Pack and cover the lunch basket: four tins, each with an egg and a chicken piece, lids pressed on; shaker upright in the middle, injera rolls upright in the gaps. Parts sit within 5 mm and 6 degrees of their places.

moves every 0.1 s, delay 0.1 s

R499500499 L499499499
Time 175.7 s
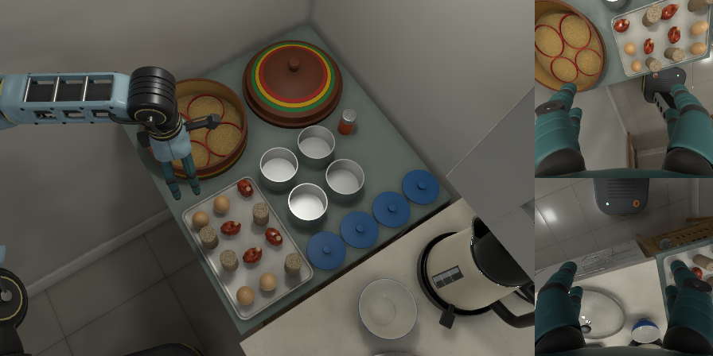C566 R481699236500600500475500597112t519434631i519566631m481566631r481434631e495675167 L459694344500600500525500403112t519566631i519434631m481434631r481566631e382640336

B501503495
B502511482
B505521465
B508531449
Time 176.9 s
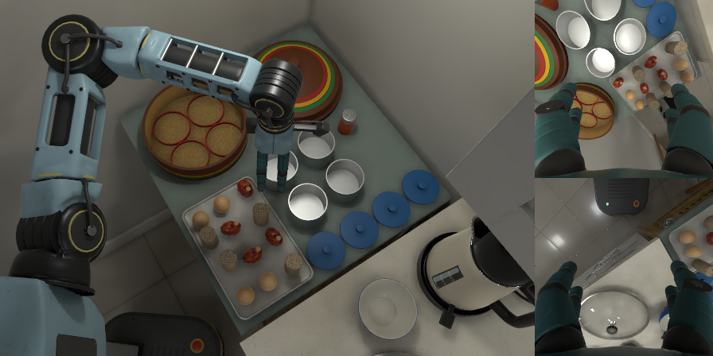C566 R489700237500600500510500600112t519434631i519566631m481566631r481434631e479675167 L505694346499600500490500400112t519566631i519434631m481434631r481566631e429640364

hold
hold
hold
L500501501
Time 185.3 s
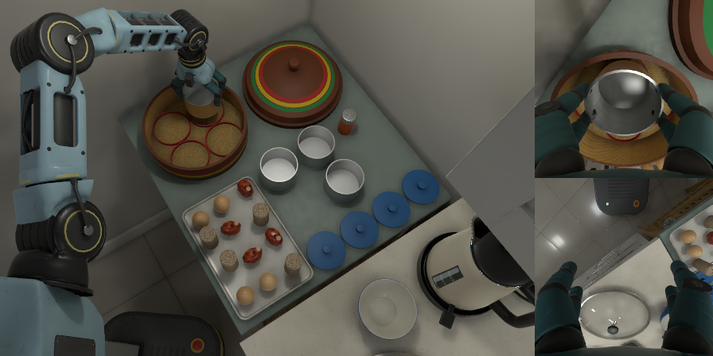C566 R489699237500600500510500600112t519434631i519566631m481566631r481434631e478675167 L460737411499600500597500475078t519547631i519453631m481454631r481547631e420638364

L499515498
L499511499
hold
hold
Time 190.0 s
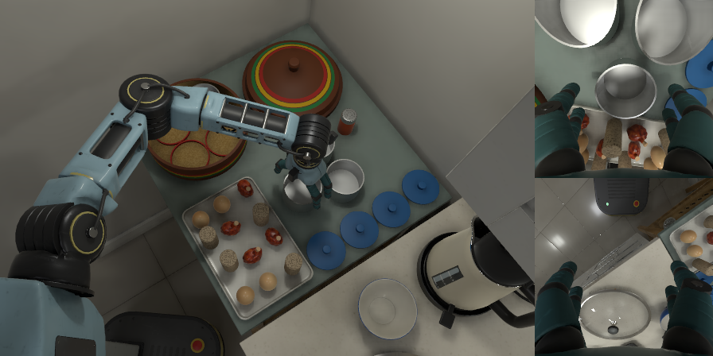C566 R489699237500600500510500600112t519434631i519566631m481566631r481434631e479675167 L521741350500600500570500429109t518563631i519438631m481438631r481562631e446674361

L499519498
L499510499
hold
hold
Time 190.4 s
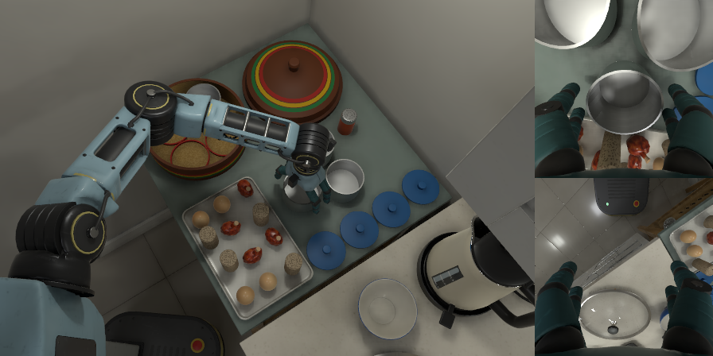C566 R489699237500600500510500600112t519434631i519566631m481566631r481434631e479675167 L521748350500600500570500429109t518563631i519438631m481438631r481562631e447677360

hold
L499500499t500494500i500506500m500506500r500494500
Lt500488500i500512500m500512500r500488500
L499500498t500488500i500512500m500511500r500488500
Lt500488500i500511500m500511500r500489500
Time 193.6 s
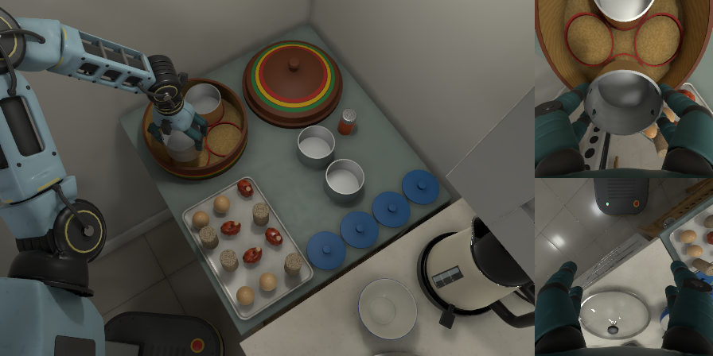C566 R489699237500600500510500600112t519434631i519566631m481566631r481434631e479675167 L452728376500600500597500475078t519546631i519452631m481453632r481546632e406617350

L498526499
L498538499
L499540499
L499533498
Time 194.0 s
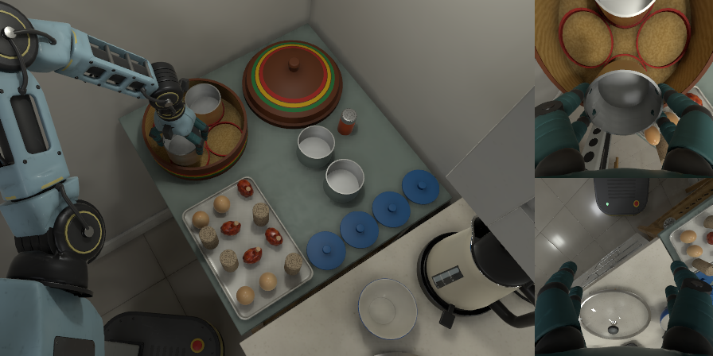C566 R489699236500600500510500600112t519434631i519566631m481566631r481434631e479675167 L451735376500600500597500475078t519546631i519452631m481453632r481546632e409620354

L499523498
L498515498
L498510498e503509506
L499506499
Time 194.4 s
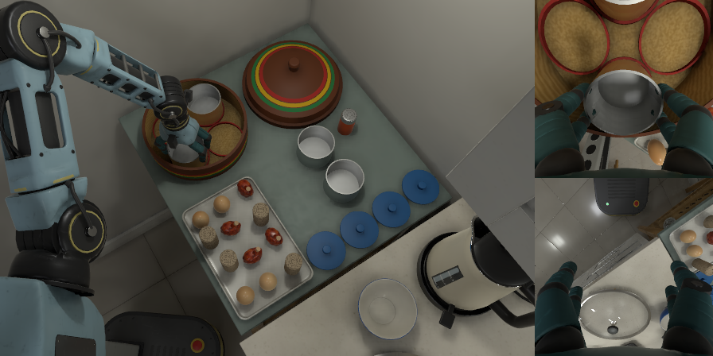C566 R489699237500600500510500600112t519434631i519566631m481566631r481434631e479675167 L452745376500600500597500476078t519546631i519452631m481453632r481546632e415625358

hold
hold
hold
hold
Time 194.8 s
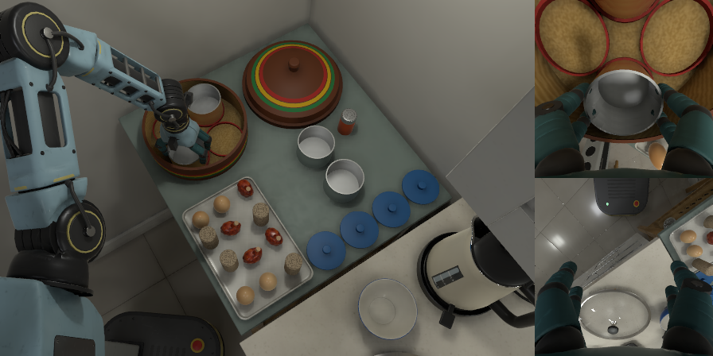C566 R489699237500600500510500600112t519434631i519566631m481566631r481434631e478675167 L451747376500600500597500475078t519546631i519452631m481453632r481546632e415626359

Lt500494500i500510500m500510500r500490500
Lt500501500i500501500m500501500r500501500
L499498499t500502500i500498500m500498500r500502500
L499497499t500504500i500496500m500496500r500504500
L499492499t500510500i500491500m500490500r500509500
L500486499i500491500m500490500r500510500
L505473499500499500500t499505500i500495500m500495500r500506500
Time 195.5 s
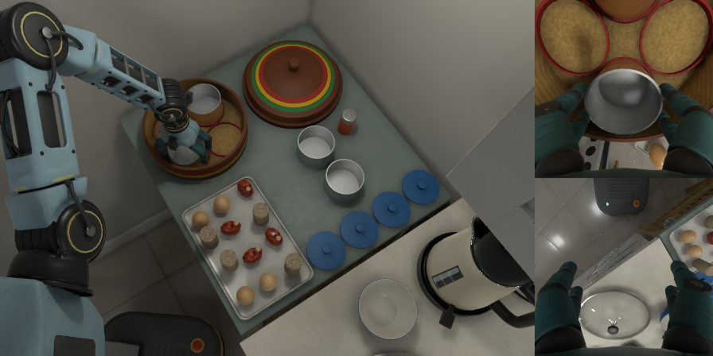C566 R489699237500600500510500600112t519434631i519566631m481566631r481434631e478675167 L451746376500600500597500475085t519550631i519449631m481450632r481550632e414626358

L514461500r500502499
L534459501500497500500m500500499
L555465502500496500500
L572479503499494500500
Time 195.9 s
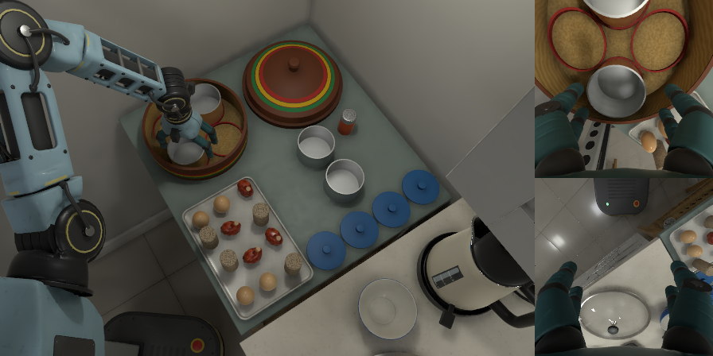C566 R489699236500600500510500600112t519434631i519566631m481566631r481434631e478675167 L456735376500600501597500477099t518557631i519443631m481443632r481557631e411621355

L580490503499493500500
L583498503500492499500
L583500503500492499500
L583501502501492499500
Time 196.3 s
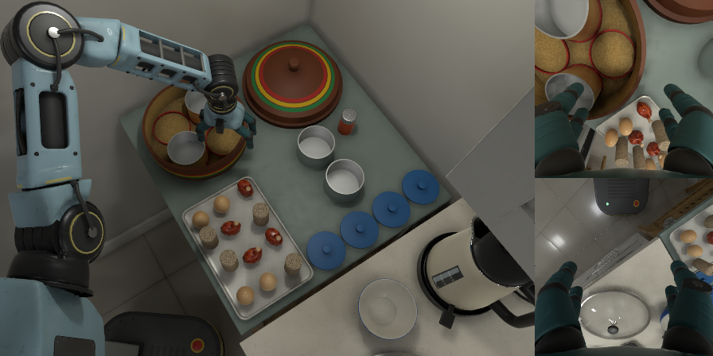C566 R489699237500600500510500600112t519434631i519566631m481566631r481434631e479675167 L478730377499600500598501483099t518557631i519443631m481443631r481557631e422629361

L583501503501492498500
L582502504501492498500e547606500
L578505506501492498500e560605483
L567509503501493499500
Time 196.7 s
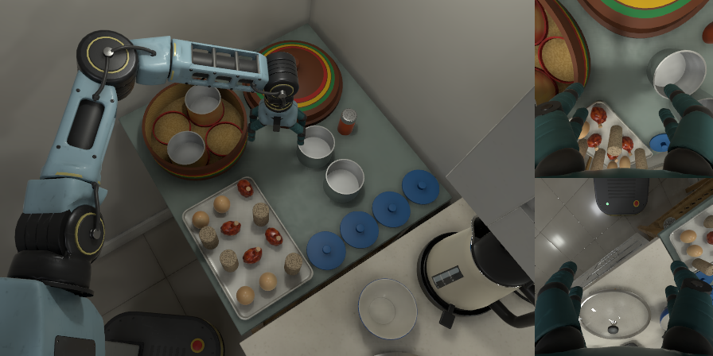C566 R489699236500600500510500600112t519434631i519566631m481566631r481434631e478675167 L510730378499600500600500492099t518557631i519443631m481443631r481557631e437655366

L555511499501495500500
L535508496
L517503496
hold
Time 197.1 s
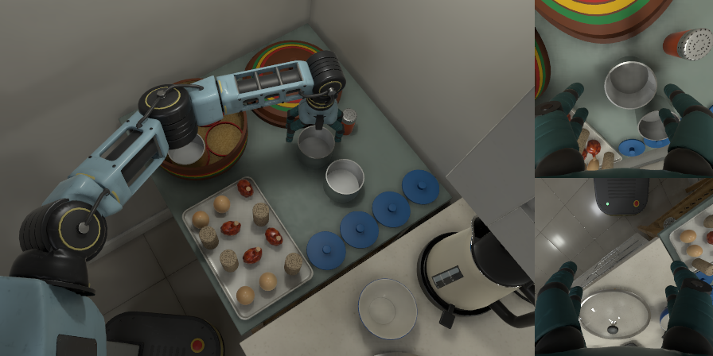C566 R489699237500600500510500600112t519434631i519566631m481566631r481434631e479675167 L529733380499600498600501499099t518557631i519443631m481443631r481557631e457676356

hold
hold
hold
L499511499t500505500i500495500m500495500r500505500
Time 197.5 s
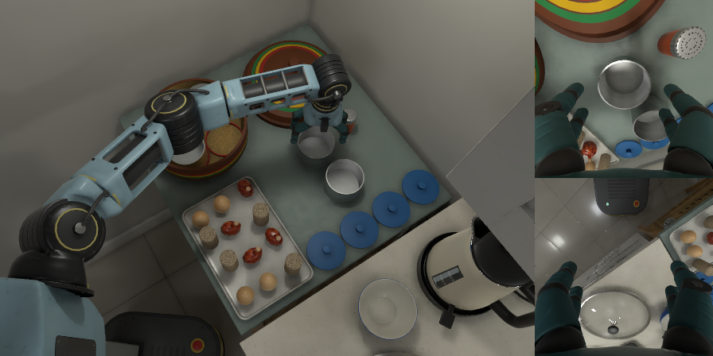C566 R489699237500600500510500600112t519434631i519566631m481566631r481434631e479675167 L531734379500600500600500499099t518557631i519443631m481443631r481557631e459676355

L499523499
L498532500
L498532500
L498526500
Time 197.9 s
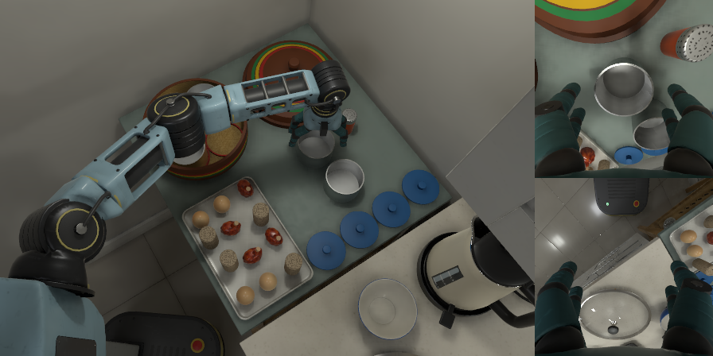C566 R489699236500600500510500600112t519434631i519566631m481566631r481434631e479675167 L532740379500600500600500499108t518562631i519438631m481438631r481561631e459678354

L498519499
L499510499
hold
hold
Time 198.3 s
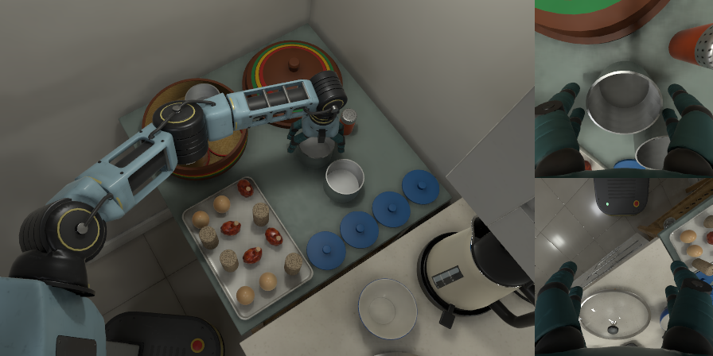C566 R489699237500600500510500600112t519434631i519566631m481566631r481434631e479675167 L531747380500600500600500499109t518562631i519438631m481438631r481562631e461681352

hold
L498499498t500494500i500506500m500507500r500493500
Lt500488500i500512500m500513500r500487500
L498500498t500488500m500513500r500488500
L499499498t500489500i500511500m500512500r500488500
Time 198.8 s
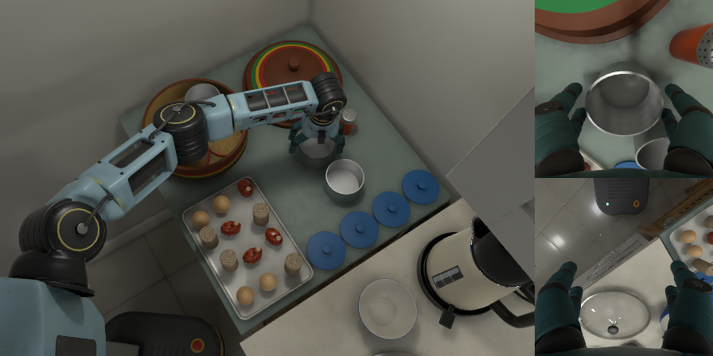C566 R489699237500600500510500600112t519434631i519566631m481566631r481434631e479675167 L531748380500600500600500499097t518556631i519443632m481444631r481556631e460681352

Lt500495500i500510500m500505500r500495500
Lt500501500i500504500m500501500r500499500
Lt500498500m500505500r500496500
Lt500491501i500509501m500513501r500487501
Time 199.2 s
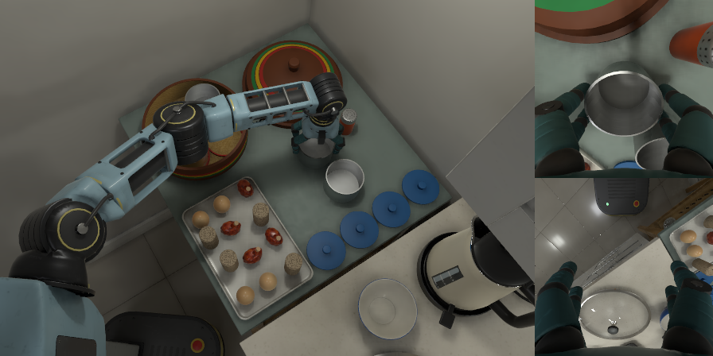C566 R489699237500600500510500600112t519434631i519566631m481566631r481434631e479675167 L531748379500600500600500499081t518549631i519452631m481450631r481549631e461681352

Lt500485500i500517500m500521500r500479500
Lt500484500i500521499m500524499r500477499
hold
Lt500487500i500521499m500524499
hold
L497498498
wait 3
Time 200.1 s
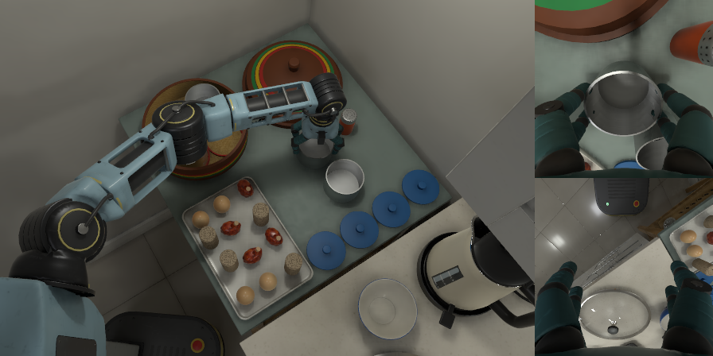C566 R489699237500600500510500600112t519434631i519566631m481566631r481434631e479675167 L531748379500600500600500498077t519547631i519453631m481452631r481546631e460681352

L498487499
L497474500500498500500
L487455501500491500500
L472446504500481500500
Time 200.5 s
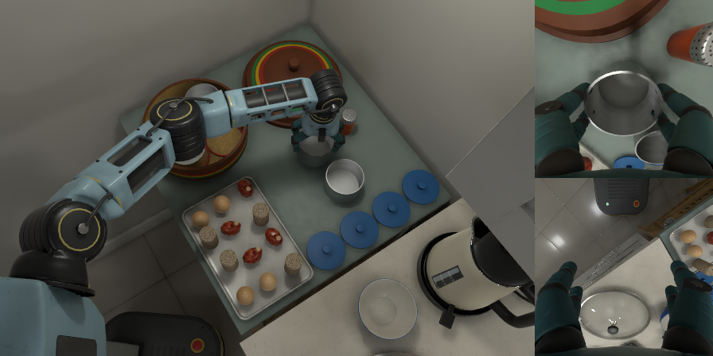C566 R489699237500600500510500600112t519434631i519566631m481566631r481434631e479675167 L531743379500600500600500500077t519547631i519453631m481452631r481546631e459680353

L448452509500466500500
L430465511500454500500
L420480509499446500500
L417489508498441501500e458393501
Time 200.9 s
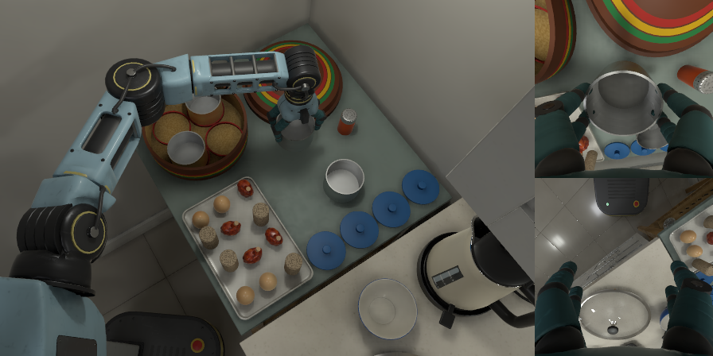C566 R489699237500600500510500600112t519434631i519566631m481566631r481434631e479675167 L514730383501600501592498539077t519547631i519453631m481452631r481546631e443666364

L414494509498439501500
L414496512498440501500
L421497513499451501500
L434498511499463501500
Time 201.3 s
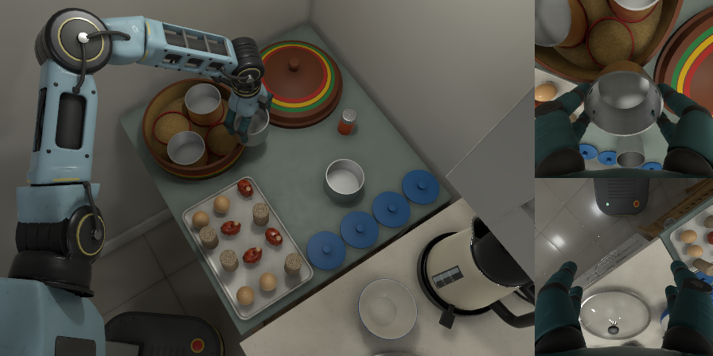C566 R489699236500600500510500600112t519434631i519566631m481566631r481434631e478675167 L488728386501600501548499588077t519547631i519453631m481452631r481546631e429633362

L456499507499479501500
L477499503
hold
L498499499500499500500
